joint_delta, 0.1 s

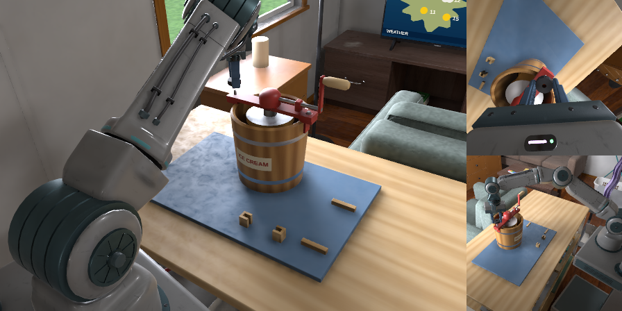R joints -12 60 46 55 -40 78 -95, 641 339 267, 0 0 -100, 60 80 0, 33. Torso joints 580. Base. Camera -44 -383 705, 56 61 -56, 71 -70 -5

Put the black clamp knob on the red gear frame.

R500502500500500498498467 B500500500
